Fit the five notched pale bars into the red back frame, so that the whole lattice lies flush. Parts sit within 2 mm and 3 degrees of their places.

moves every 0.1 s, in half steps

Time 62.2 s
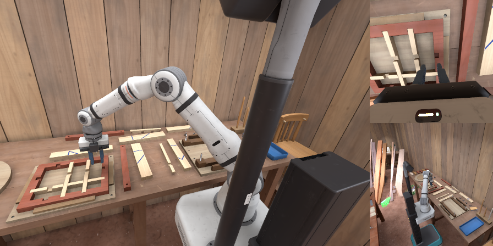C526 R413635408499600500593501538028e491531386

R616492567
R616494567
R616496567
R616498567
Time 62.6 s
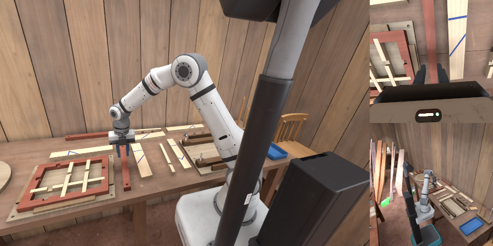C526 R437634423499600500593501537028e506521391

R616500567
R616502567
R614502567
R613502569
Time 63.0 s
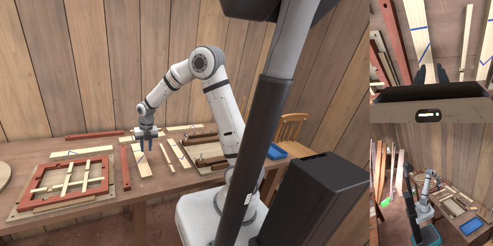C526 R462634437499600500593501537028e519515396

R608504565
R598506558
R573512542
R541526525
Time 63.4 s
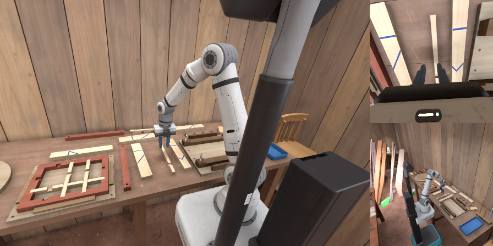C526 R481635449499600500593501537028e528513400

R516528511
R503516505
R501502502501500498500
R500500500
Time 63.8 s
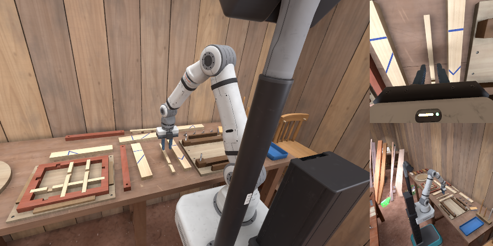C526 R484639451500600500593500538028e527514403

hold
R498510499
R498526501
R498544501500498500500
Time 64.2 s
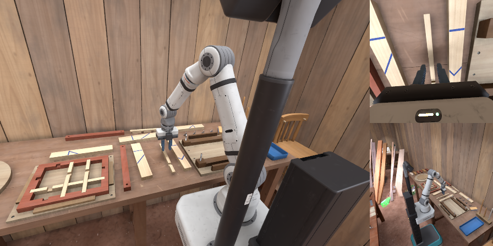C526 R484642451500600500593500538028e525515404

R498550501
R500550500
R500544500
R500530500
